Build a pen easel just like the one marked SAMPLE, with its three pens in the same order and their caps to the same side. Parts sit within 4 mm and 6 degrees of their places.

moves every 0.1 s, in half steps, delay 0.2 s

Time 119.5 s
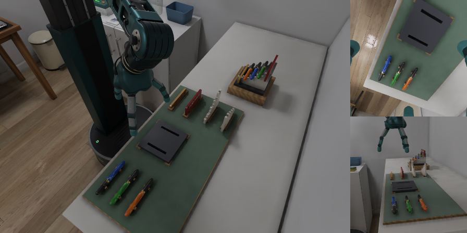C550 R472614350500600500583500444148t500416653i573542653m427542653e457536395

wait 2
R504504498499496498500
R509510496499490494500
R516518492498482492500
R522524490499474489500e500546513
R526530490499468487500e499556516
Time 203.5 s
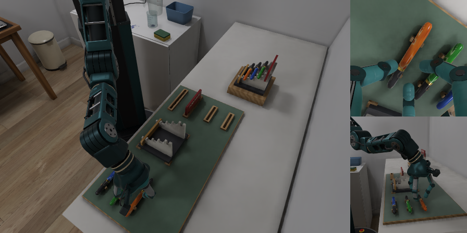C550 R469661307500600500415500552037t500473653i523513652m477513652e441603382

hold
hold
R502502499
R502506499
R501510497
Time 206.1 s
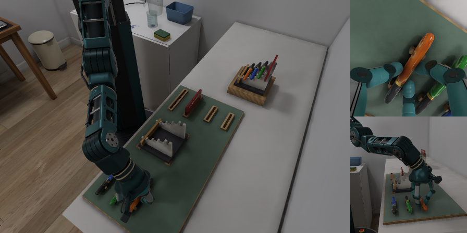C550 R469667305500600499415500552021t500481652i516509652m483510652e441599379

Ri493496497m505497497
Ri494496497m504497498
Rt500508497i495496498m504497498
hold
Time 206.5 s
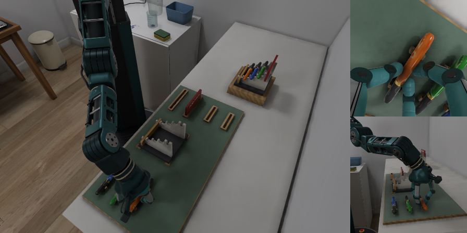C550 R469667305500600499415500552016t500482652i513507651m487508650e441599379

R500498500i496496498m503497498
R500496500t500507497i497496498m502497499
R500494500i498497498m501498499
R500490500t500506497i498497498m501498499
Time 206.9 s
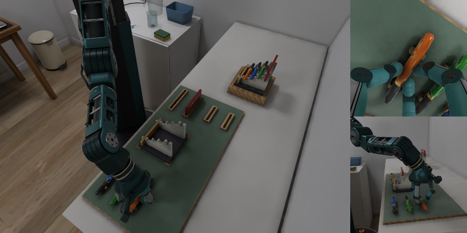C550 R469667305500600499415500552016t500482652i513508651m486508651e441599379

R500488500i499497499m500498500
R501490502i498496499m501497499
R500492500t500509497i497495498m503496498
R500494500t500509496i496494497m504495497
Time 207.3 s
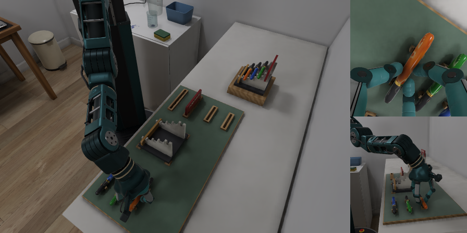C550 R469665305500600499415500552017t500481652i513508651m486508651e441599379

Ri496494497m503495498
R500498500t500508497i497495498m502496499
Ri498495498m502496499
Ri498495498m502496498
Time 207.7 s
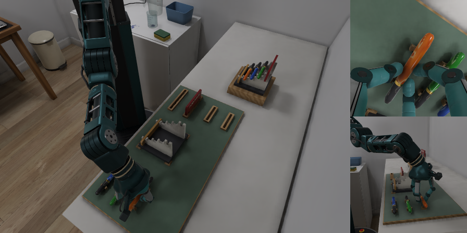C550 R469664305500600499415500552016t500482652i513508651m486508650e441600379

Rt500507497i499495499m501496499
R499496503i500496499m500497499
R495490509501500502500t500506497i500496499m499497499
R492482515502500504500i500497499m499497499
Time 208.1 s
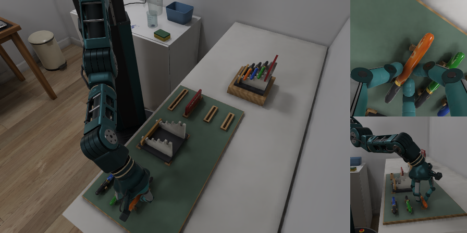C550 R469663305500600499415500552017t500482653i513508651m486508651e441600379

R491472522504502503500i500496499m499497499
R489466529504502505500t500509496i497495498m502495499
R488464536504500505500t500511495i496494497m503494498
R490464540505500506500i495493497m504494498
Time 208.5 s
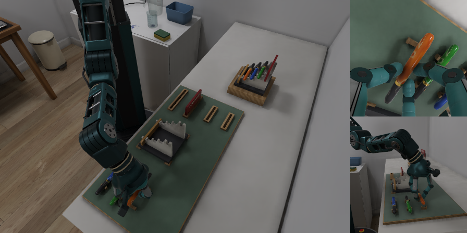C550 R467660308498600500415498552017t500482652i514508651m486508650e441603382

R491464542505500506500t500509496i496493497m503494498
R495468546505500506500i496494498m503494498
R497476550506500508500i497494498m502494498
R500480553508500507500i497494498m502494498
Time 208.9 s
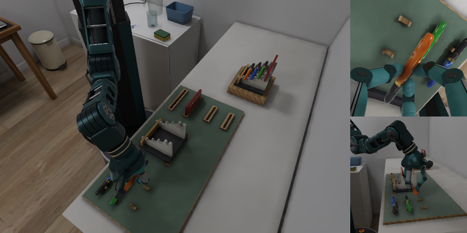C550 R465652316495600503415494553016t500482652i513508651m486508650e440609386

R500484553508500507500i498494498m501495498
R503488554506500508500t500508496i498494498m501495498
R508492554506500508500i498495499m500495499
R510494555505500506500i498495498m501495499
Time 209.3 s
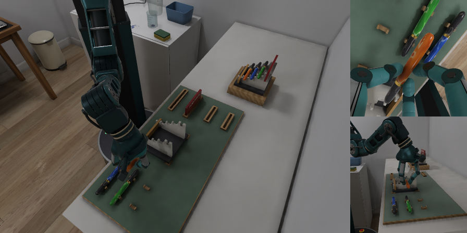C550 R464648327490599507416488552016t500482652i513508651m486508651e441614391

R514494553505500506500t500510496i497494498m502494499
R516494552505500506500i497493497m502493498
R518496553506500504500i497493497m502493498
R522498552504500505500t500509496i498494498m501494498
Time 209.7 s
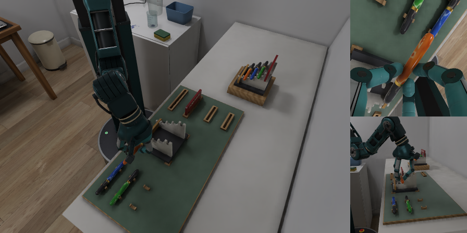C550 R466646338485598510416482552016t500482652i513508651m486508651e443618397

R527500549504500505500t500508496i498495498m500495498
R530502545t500508497i499495499m500495499
R529506544i499495499m500495499
R529510544503500501500t500509496i497494498m501494499
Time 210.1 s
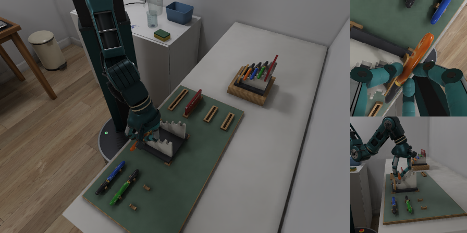C550 R471645349482597513417478551016t500482652i513508651m486508651e446621402

R529514544i498494497m501494498
R525520535t500508496i498495498m500495499
R516528519501500502500t500507497i499495499m500495499
R509530509t500508497i498495499m500495499
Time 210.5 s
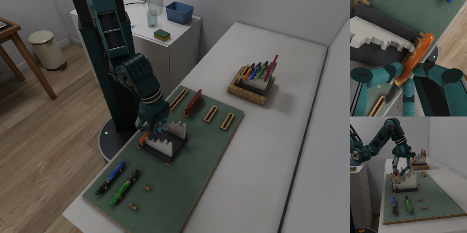C550 R477647358481597514417476551016t500482652i513508651m486508651e449624408

R504524505t500509496i497494498m501494498
R501516502i497494497m501494498
Rt500508496i498495498m500495499
Ri499495498m500495499
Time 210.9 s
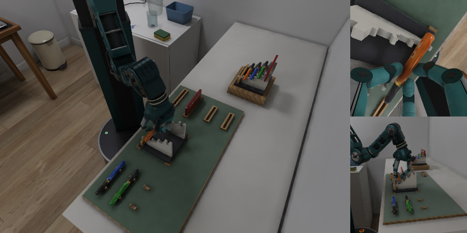C550 R479653361480597514418475551017t500482652i513508652m486508651e449626412

Ri498495498m500495499
Rt500510496i497494498m501494499
R500500500t500511495i496493497m502493498
R501504502i496493498m502493498
